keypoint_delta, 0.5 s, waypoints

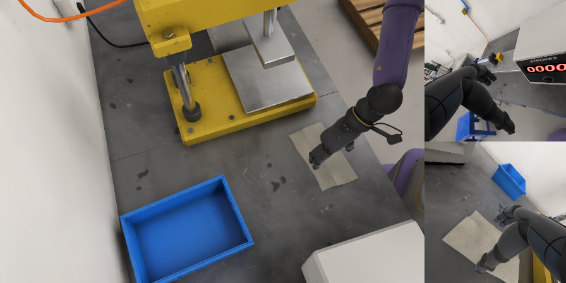R 217 829 368, 1 100 1, -93 1 -37, 83, tips 17 -9 105, 26 90 106, 7 90 106. L 462 618 56, 0 100 0, 48 0 88, 83, tips 17 11 104, 26 -92 107, 7 -92 107. Camera 868, -10 89 45, 99 11 0

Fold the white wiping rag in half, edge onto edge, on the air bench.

R500524502500500501500500499t500501500i500499500m500498500 L500500500
